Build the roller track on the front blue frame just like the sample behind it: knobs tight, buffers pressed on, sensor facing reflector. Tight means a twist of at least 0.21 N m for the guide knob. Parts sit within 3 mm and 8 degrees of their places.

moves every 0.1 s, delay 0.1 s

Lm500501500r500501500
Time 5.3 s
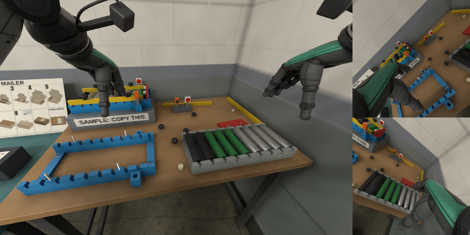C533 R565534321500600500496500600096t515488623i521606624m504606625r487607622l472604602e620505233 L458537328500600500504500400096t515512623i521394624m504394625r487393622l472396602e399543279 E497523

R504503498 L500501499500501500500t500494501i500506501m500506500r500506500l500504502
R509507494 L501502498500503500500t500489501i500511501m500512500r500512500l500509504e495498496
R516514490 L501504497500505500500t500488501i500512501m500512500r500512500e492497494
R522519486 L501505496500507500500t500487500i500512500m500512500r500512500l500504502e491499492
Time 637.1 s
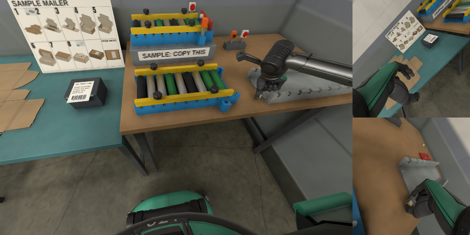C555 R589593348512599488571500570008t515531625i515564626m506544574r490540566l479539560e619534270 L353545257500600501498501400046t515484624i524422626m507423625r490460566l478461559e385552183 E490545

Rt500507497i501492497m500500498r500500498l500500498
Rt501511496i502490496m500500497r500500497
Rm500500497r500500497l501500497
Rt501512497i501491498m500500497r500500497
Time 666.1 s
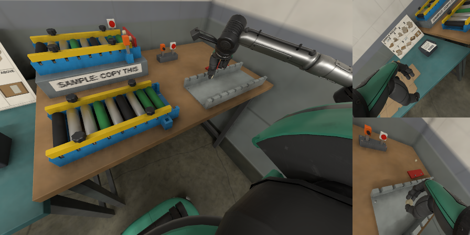C550 R544574377501600505531495595012t515533624i524558625m506561625r490543556l478542551e606532302 L354546200500600501535501406046t515484624i524422626m507423625r490460566l478461559e411553143 E468542

B539446500
B538447500
B536450500
B532455500
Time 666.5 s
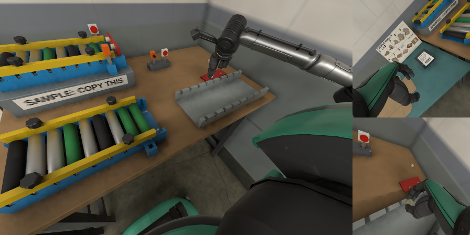C550 R544575377501600504531495595012t515533624i524558625m506561625r490543556l478542551e606532301 L354546200500600500535501406046t515484624i524422626m507423625r490460566l478461559e411553142 E468542

B528461500
Rt500514496i498492497m500492496 B523468499
B517476499
B511485500
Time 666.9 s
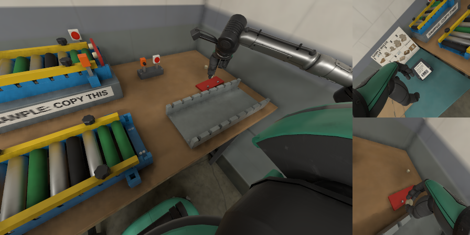C550 R544575377501600504531496595012t515533624i524558625m506561625r490543556l478542551e606532301 L354546200499600500535500406046t515484624i524422626m507423625r490460566l478461559e411553142 E468542

hold
hold
hold
hold
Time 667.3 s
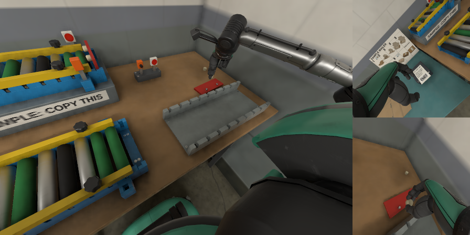C550 R544574377501600504531495595012t515532624i523558625m506561625r490543556l478542551e606532301 L354546200500600500535500406046t515484624i524422626m507423625r490460566l478461559e411553142 E468542

hold
hold
hold
Rt502515495i498494497m500493497
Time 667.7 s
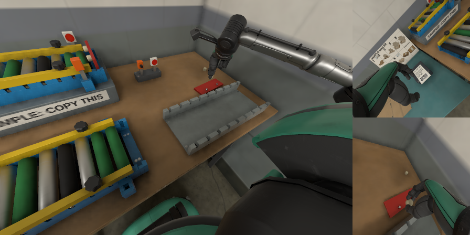C550 R544575377501600504531495595012t515532624i523558625m506561625r490543556l478542551e606532301 L354546200500600500535501406046t515484624i524422626m507423625r490460566l478461559e411553142 E468542

hold
hold
R500510501
R500519501
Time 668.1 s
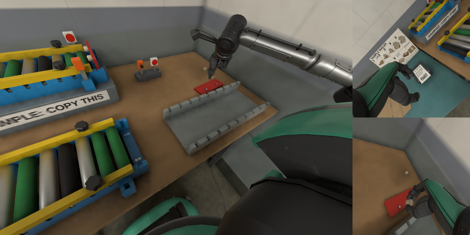C550 R544574377501600505531495595013t515532624i523558625m507561625r490543556l478542551e606532301 L354546200500600501535501406046t515484624i524422626m507423625r490460566l478461559e411553143 E468542

R500522501
R500520501
R500512500
R500504500
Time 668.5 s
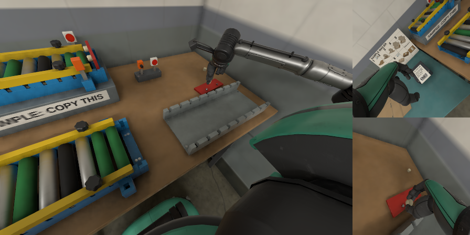C550 R544583378501600504531495595013t515532624i523558625m507561625r490543556l478542551e606533302 L354546200500600501535501406046t515484624i524422626m507423625r490460566l478461559e411553143 E468542

hold
hold
R501504499
R501509499i499494499
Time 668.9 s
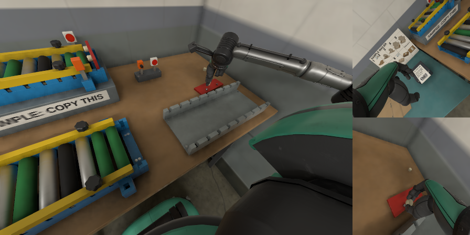C550 R544584378501600505531495595013t515532624i523558625m507561625r490543556l478542551e606533302 L354546200500600501535501406046t515484624i524422626m507423625r490460566l478461559e411553143 E468542

R501512500
R501511500
R501507500
R501502500
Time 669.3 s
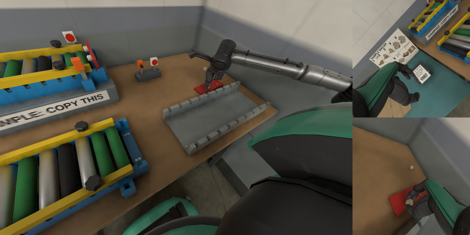C550 R545589378501600504531495595013t515532624i523559626m507561625r490543556l478542551e606534301 L354546200500600501535501406046t515484624i524422626m507423625r490460566l478461559e411553143 E468542

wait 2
R500500500
R500501500
R500502500
R500502500
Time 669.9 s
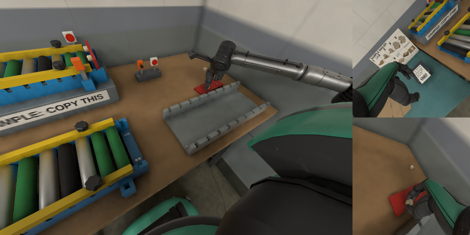C550 R545590378501600505531495595013t515532624i523559626m507561625r490543556l478542551e606534301 L354546200500600501535501406046t515484624i524422626m507423625r490460566l478461559e411553143 E468542

R500502500
R501502499
R500502499
R500503500
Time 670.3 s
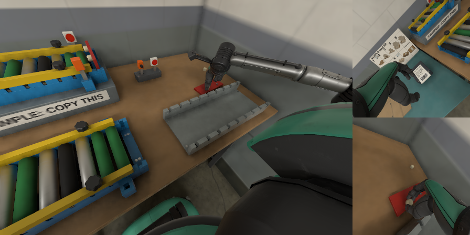C550 R545591378501600505531495595013t515532624i523559626m507561625r490543556l478542551e606534301 L354546200500600501535501406046t515484624i524422626m507423625r490460566l478461559e411553143 E468542

R500503500
R500503500
R500502500
R500502500
